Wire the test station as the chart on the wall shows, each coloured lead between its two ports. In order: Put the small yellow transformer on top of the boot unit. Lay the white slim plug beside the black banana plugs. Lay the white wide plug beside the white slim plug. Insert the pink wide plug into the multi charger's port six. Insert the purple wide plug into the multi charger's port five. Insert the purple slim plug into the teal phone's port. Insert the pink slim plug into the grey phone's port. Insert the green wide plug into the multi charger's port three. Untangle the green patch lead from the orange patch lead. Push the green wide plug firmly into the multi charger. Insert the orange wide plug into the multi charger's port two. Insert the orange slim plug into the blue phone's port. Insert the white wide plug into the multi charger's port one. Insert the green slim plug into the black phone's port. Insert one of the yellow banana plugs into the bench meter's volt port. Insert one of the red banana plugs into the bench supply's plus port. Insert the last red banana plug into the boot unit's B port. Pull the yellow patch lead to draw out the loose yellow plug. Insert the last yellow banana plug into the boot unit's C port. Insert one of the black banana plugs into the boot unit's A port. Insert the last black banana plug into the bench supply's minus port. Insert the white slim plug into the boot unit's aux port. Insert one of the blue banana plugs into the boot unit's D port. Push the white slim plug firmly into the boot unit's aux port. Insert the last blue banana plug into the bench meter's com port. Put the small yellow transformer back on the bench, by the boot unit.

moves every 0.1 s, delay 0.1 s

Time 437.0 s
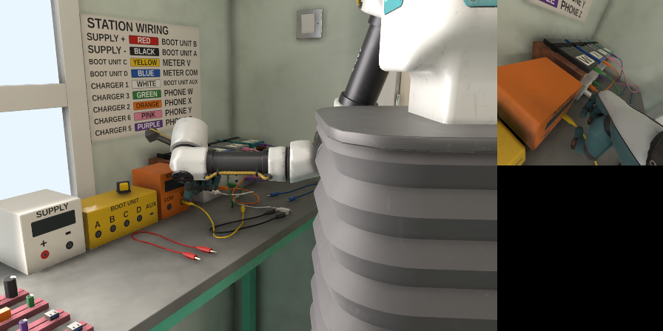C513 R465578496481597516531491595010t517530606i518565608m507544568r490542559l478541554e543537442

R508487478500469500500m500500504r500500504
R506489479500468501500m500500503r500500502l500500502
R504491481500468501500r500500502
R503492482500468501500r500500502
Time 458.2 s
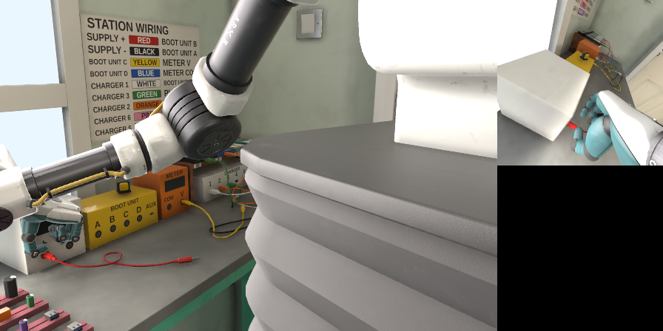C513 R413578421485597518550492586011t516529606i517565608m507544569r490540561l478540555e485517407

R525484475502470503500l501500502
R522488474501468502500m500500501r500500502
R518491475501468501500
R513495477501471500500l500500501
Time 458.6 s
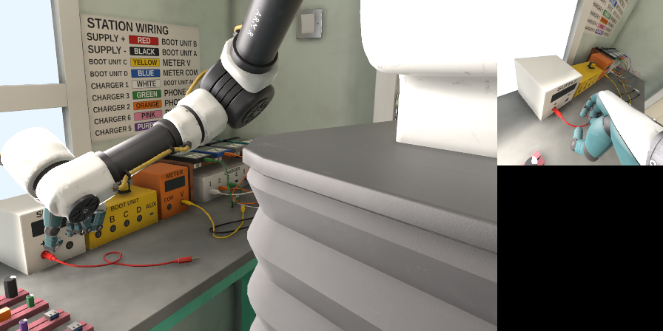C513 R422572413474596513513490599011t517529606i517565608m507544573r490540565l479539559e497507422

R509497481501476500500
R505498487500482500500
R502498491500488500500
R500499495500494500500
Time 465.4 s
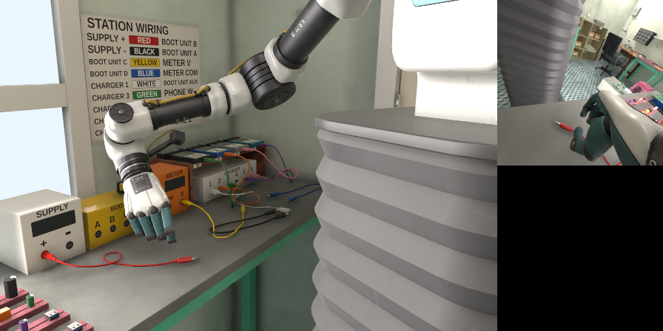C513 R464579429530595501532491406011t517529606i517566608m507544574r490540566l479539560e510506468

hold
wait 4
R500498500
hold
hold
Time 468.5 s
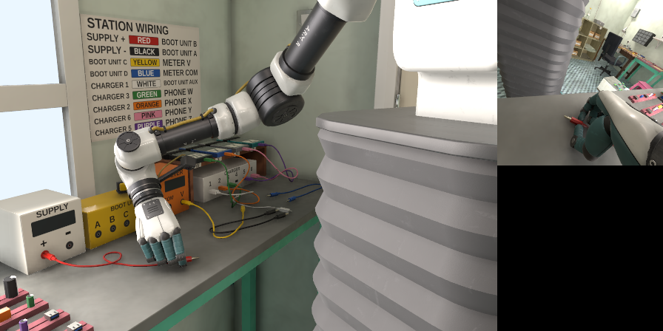C513 R468591430529596499530490405002t519532605i519555608m507544574r490540566l479539560e513513463

R501499498t500506499m500500497r500500497
R502496498t500506498i502493496m500500497r500500497l501501497
R502492498t500506498m500500497
R501488499t500506498i501493497m500500497r499500497l500500498
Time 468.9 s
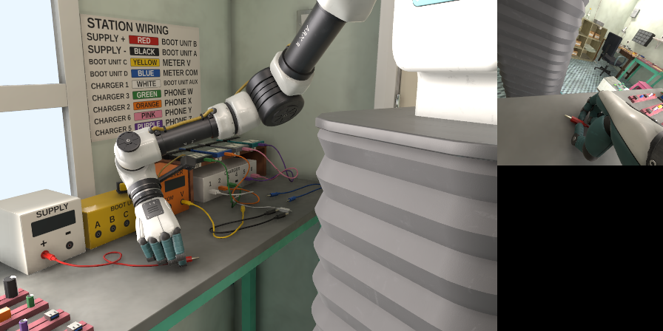C513 R468591430529596499530490405000t518535605i519555608m507544570r491540562l479539556e514513463

R500483499t500503499i500496499m500500497r499500497l500500498
R500480498i499497499m500500497l500500498
R500482499m500500497r500501498l500501498
R500489499
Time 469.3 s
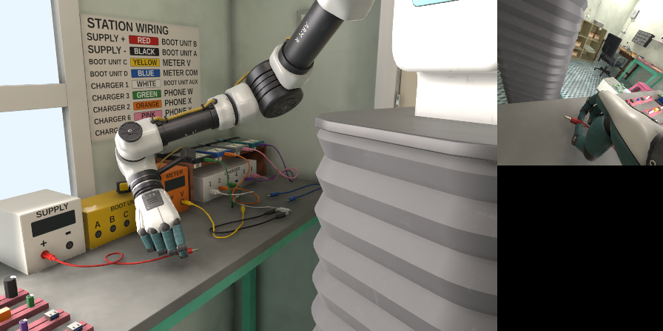C513 R468586430529596499530490405000t518535606i519555608m507544566r490540559l479540554e513509467

Rr500502500
R501498499
hold
R500497499
R498490499501497502500
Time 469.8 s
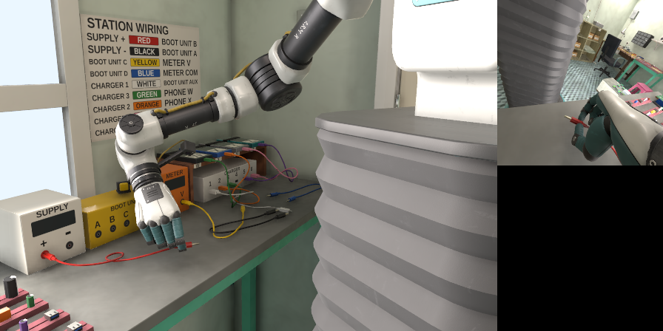C513 R468584430529596499530490405000t518535606i519555608m507544564r490542558l479541552e513506469

R495481499504495503500
R491474500512498502500
R488473501521504499500
R486478501525512498500
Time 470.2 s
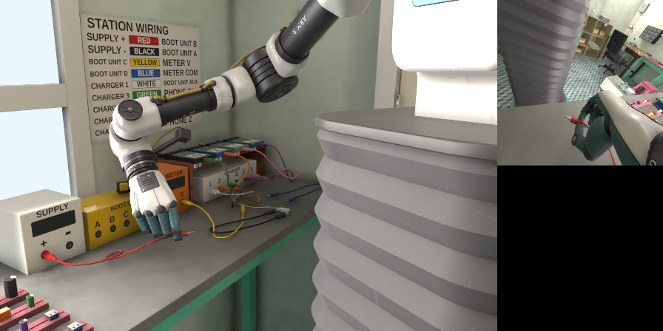C513 R466577430527596509533500406000t518535606i519555608m507544564r490542558l479541552e511502471

R486485501525518499500
R488491501523522500500
R489493502522524500500
R490495501521525501500
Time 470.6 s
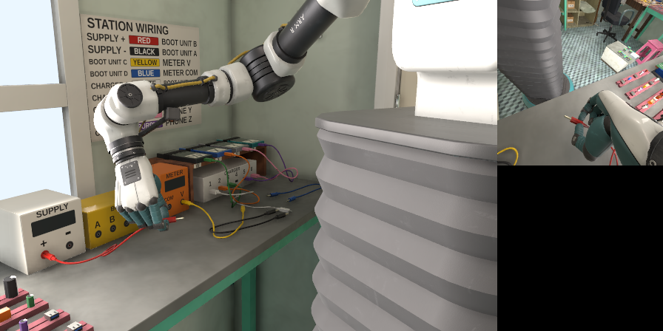C513 R461571432533589532510531405000t518535606i519555608m507544564r490542558l479541552e510502470

R490495501520525502500
R492496501518526503500
R493496502517527504500
R494497502517527504500
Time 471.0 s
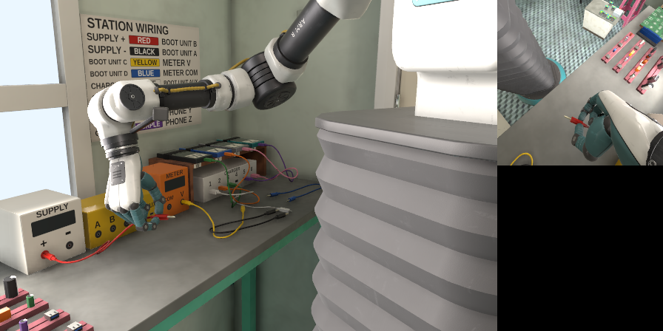C513 R457570433543580541478553418000t518535606i519555608m507544564r490542558l479541552e510506468

R494498502516528505500
R494497501515528506500t501504498r500501499
R495497502514528507500m500501500
R496498502514528508500
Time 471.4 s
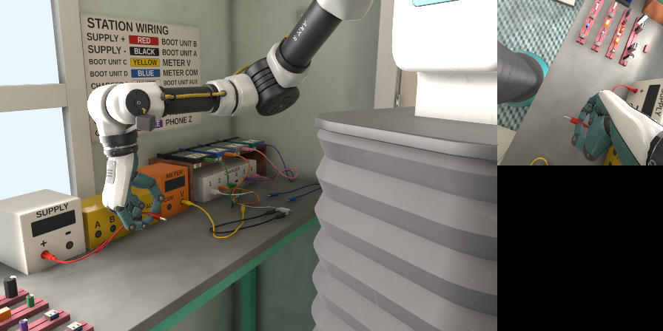C513 R455569434553575539447565445000t518535606i519555608m507544564r490542558l479541552e512509466

R496499503513528509500
R497499502512528510500
R497499503511528510500r500500499
R498500502510528511500
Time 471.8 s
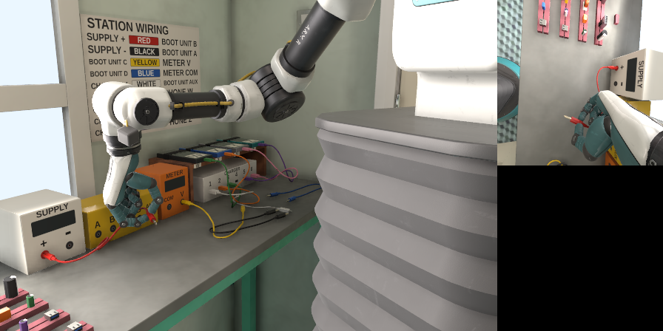C513 R454569435556577530425563481000t518535606i519555608m507545564r490543558l479541552e514511465

R499500502509528512500
R499500502509528513500
R499500503508528513500
R499501503507528514500
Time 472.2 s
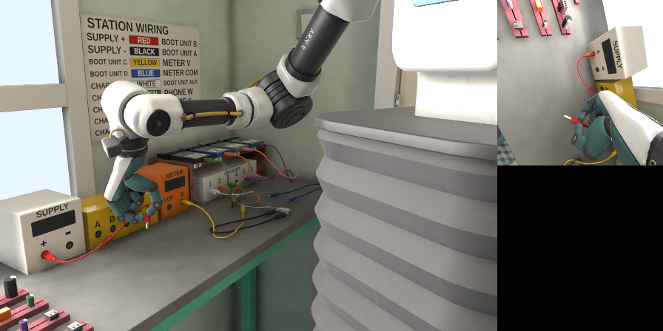C513 R453570436552583518415549518000t518535606i519555608m507545564r490543557l479541552e518515464

R500501503506528515500
R500501503505528515500
R500502503504528515500
R500502503504527516500
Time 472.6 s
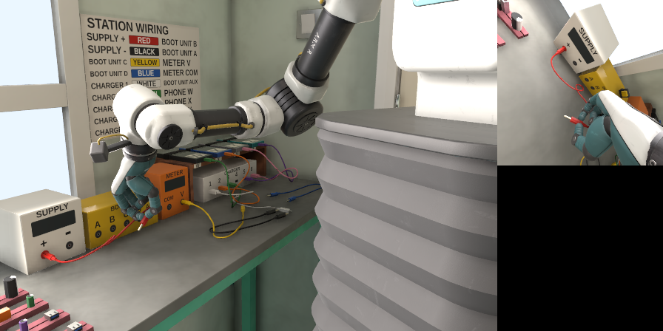C513 R452571437539592506421530553000t518535606i519555608m507545564r490543557l479541552e523518462

R501503502504527516500
R502503503503527516500
R501503504503527516500
R501504505503527516500
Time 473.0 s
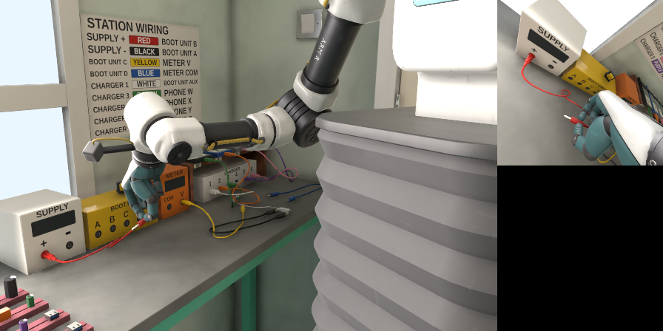C513 R451572438520598499441513580000t518535606i519555608m507545564r490543557l479541552e528523458

R501506504502528517500
R500507505502527517500
R499508506503527517500
R498508507504527517500
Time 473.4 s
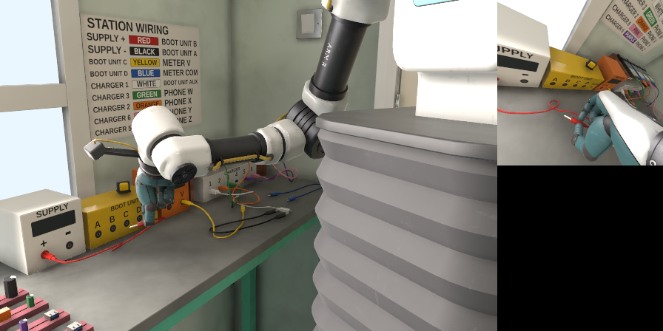C513 R450575441496600498472501596000t518535606i519555608m507545564r490543557l479541552e533528452

R497510508505527516500
R494511509505525515500
R491512509505522512500
R490512509505515507500
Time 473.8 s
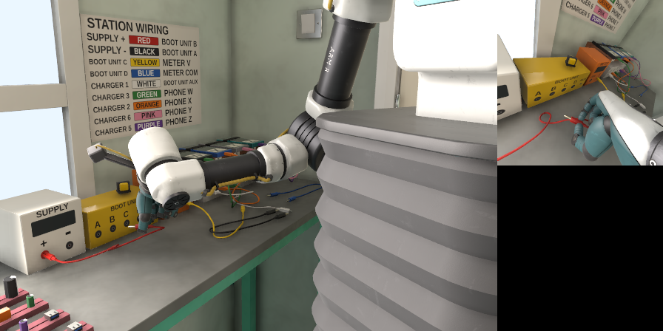C513 R448580445476597508508493599000t518535606i519555608m507545564r490543557l479541552e534533443

R491511508503509501500
R494506505
R498501502501501499500
hold
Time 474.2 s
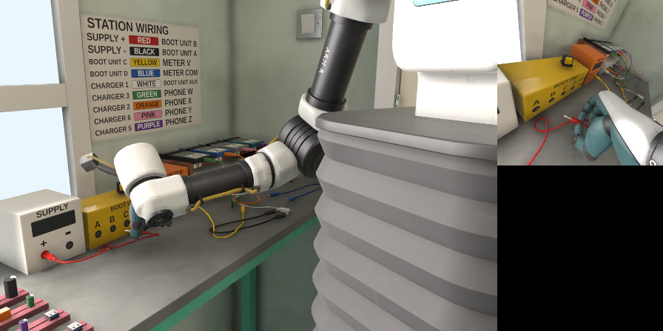C513 R445584448475596515519490598000t518535606i519555608m507545564r490543557l479541552e529535438

hold
hold
R498499500500502500500
R495499501500506500500
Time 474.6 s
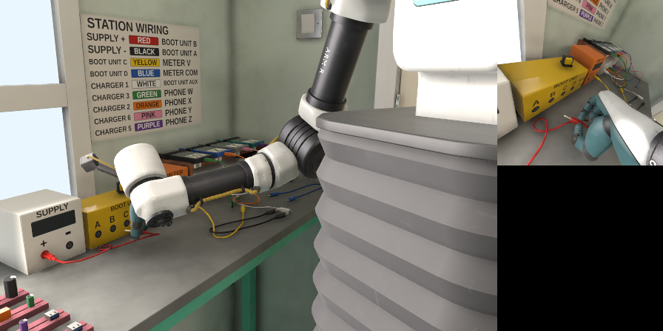C513 R445583448475596515519490598000t518535606i519555608m507545564r490543557l479541552e529535438

R492499502500511499500
R490499503499515499500
R489499503499518499500
R489499504500519499500
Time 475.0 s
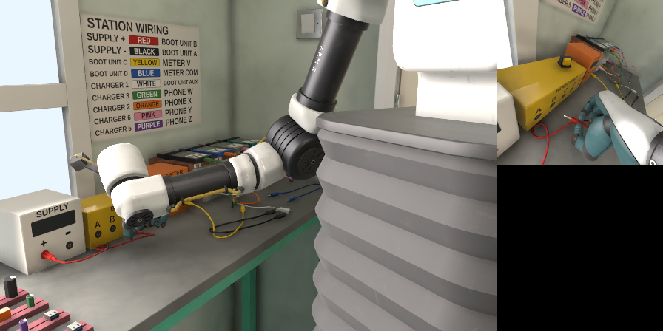C513 R442584449478596518534490593000t518535606i519555608m507545564r490543557l479541552e523534435

R490500503500518499500
R491500503500515499500
R492501503499509500500
R493502503500504500500
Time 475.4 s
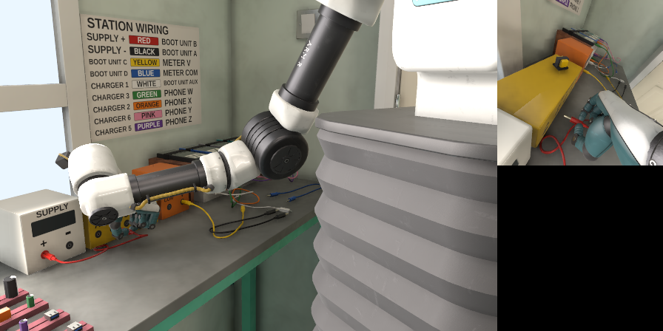C513 R438584451484596522554490583000t518535606i519555608m507545564r490543557l479541552e512533430

R496501502500501500500
hold
hold
R499498500
R497498502501500501500
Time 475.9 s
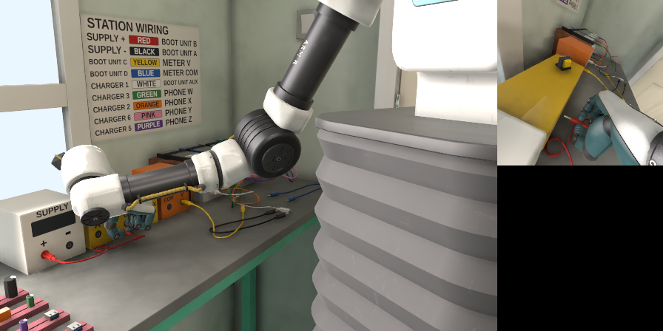C513 R436585452485596522556490582000t518535606i519555608m507545564r490543557l479541552e509532428

R496498503
R496498503
R496498503500501500500
R496498503500502500500
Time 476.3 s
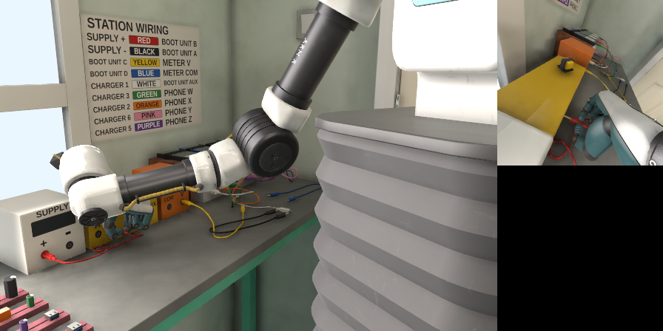C513 R435585453484596523556490582000t518535606i519555608m507545564r490543557l479541552e507531428

R497498502
hold
Rt501506497i501496498l500501499
Ri501495498m500500499
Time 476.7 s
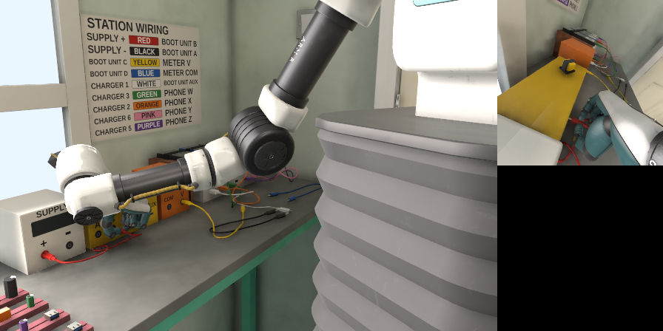C513 R434585454484596523557490581000t518535606i519555608m507545564r490543557l479541552e506530427

Rt501507496i501494497
R498498501500501500500t502511494i502490495
R496498502t502514492i502488493
R494498503500502500500r500500499
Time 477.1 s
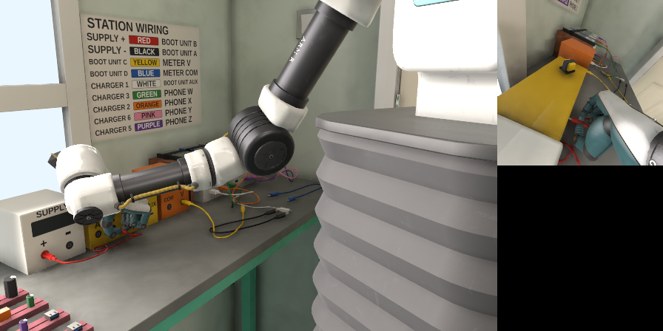C513 R433585454485596523558490581000t518535605i519555608m507545563r490543557l478542551e505530427

R493499504t502515491i501486492
R492498504500501501500
R491498505500501501500t504514492
R493498505
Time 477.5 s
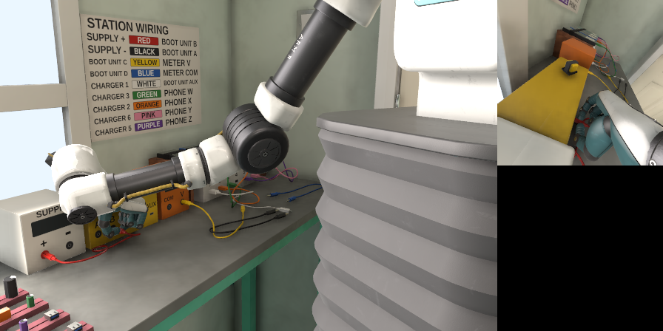C513 R432585455485596523559490580000t516536605i519556609m507545563r490543556l478542551e503529426

hold
hold
hold
hold
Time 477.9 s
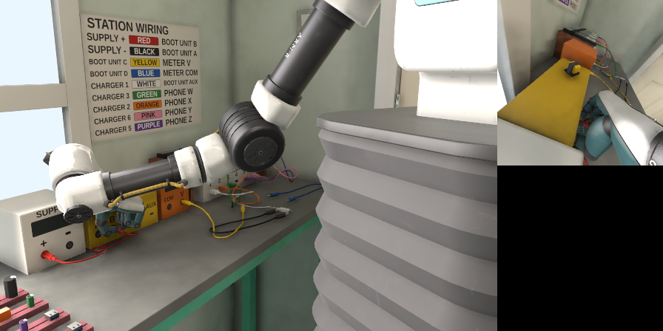C513 R430585455485596523560490579000t517536605i518556609m507545563r490543556l478542551e501528426

R497498502t504516490i504484489
R496498502t504518489i504482488
R495498503m500500499
hold
Rt505518489
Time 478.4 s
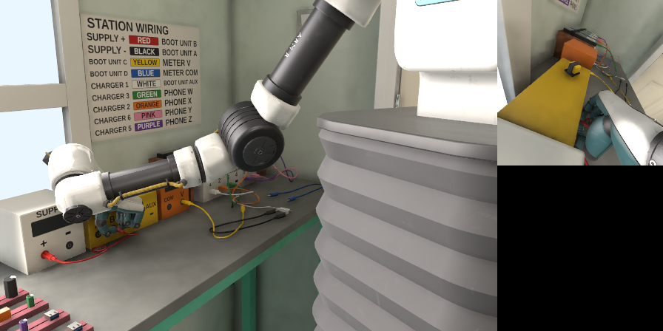C513 R430585455485596523560490579000t517536605i518556609m507545563r490543556l478542551e501528426

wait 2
R498498501t503510495i502490494
R500498500t499500500i500499500
R501498499t500498500i500502500
R501497499t500496500i500504500
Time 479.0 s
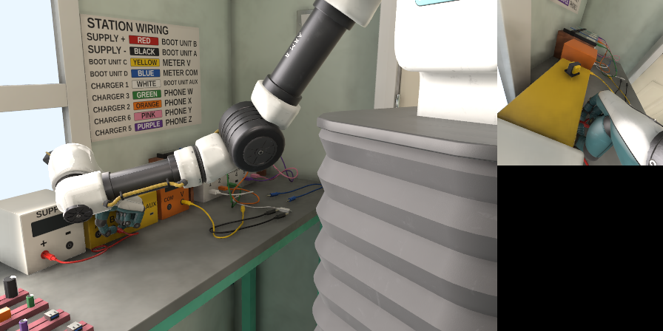C513 R430585455485596523560490579000t517536605i518556609m507545562r490543556l478542551e501528426

R502492498t501493500i499508499m500499503r500499502l500499501
R504486497t501495501m500498507r500497503l500499503
R508483494500495499500t501500501i500503499m500498507r500498506l500499503
R513484492500489499500m499500506r500499504l501499506
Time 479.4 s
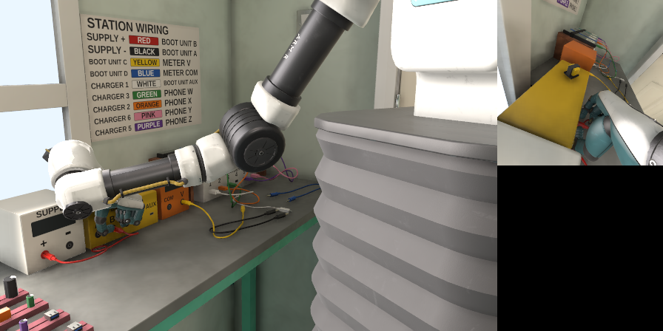C513 R430583455485596523560490579009t517529605i518563609m507544566r490541558l478541552e502529427

R519483488500481499500m499501505
R523482486499475499500r500500502l501499504
R525483485499471498500i500499500m500500503r500500502l500500502
R525485486500469498500r500500502l500500501
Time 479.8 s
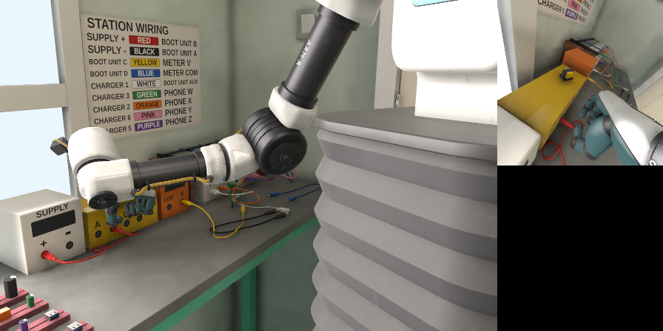C513 R437577451481596519541490591007t518531606i518563608m506544573r490540562l479540558e514532435

R524489486500470498500r500500502l500500501
R523491486500470498500r500500502
R521493487500473498500
R518495489500477499500
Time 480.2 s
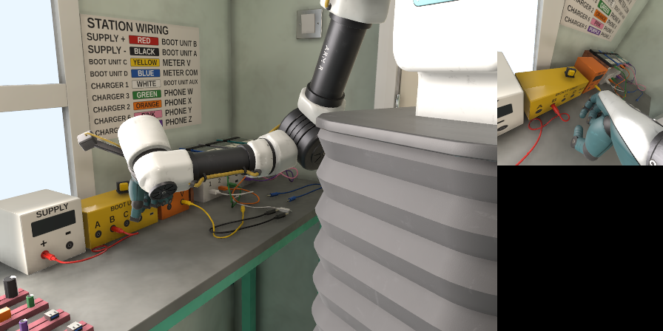C513 R446572446478597510501490599007t518532606i518563608m506543574r490540565l479539560e531532445

R513496492500483499500
R508497495500489500500
R504498497500494500500
hold
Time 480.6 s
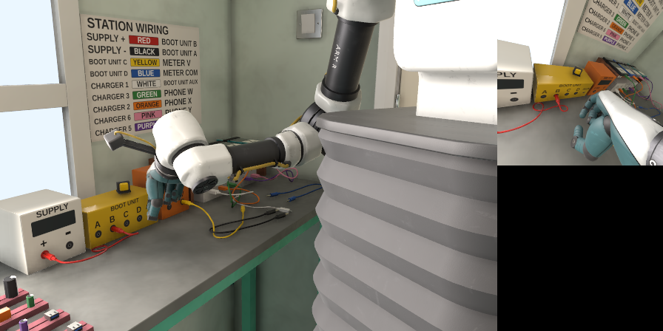C513 R452571443477597505476490597007t518532606i518563608m506543574r490540566l479539560e540528453

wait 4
R499499499
hold
hold
hold
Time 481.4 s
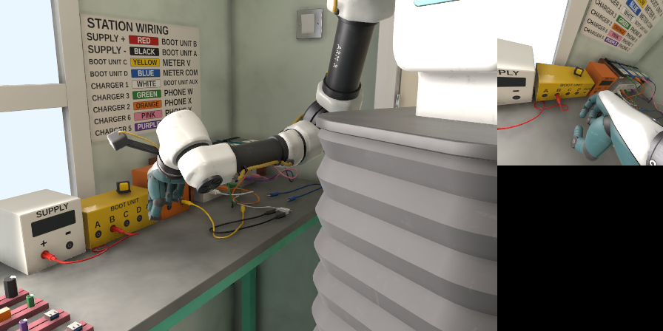C513 R452571443477597504474490596007t518532606i518563608m506543574r490540566l479539560e541528453

B497499500
B488496501
B475493503
B464489504
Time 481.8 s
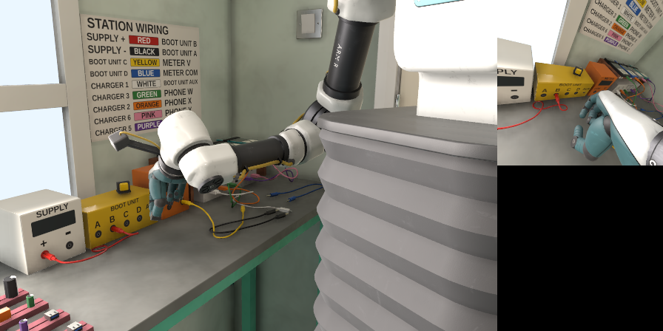C513 R453571444477597505474489596007t518532606i518563608m506543574r490540566l479539560e542528455

B458487504
B456486504
B460488503
B467490503
